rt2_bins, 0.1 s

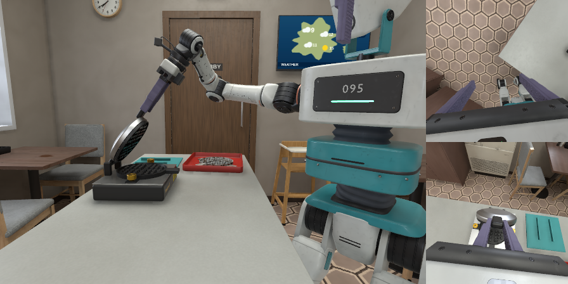R 459 -519 281, 43 -40 -81, -68 -73 0, 32. L 475 157 387, 0 0 -100, 0 -100 0, 128. Base. Camera 829 217 290, -67 -73 -15, -74 67 1

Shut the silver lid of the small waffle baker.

0 125 132 124 128 128 128 196 128 128 128 128 128 128 0 128 128 128
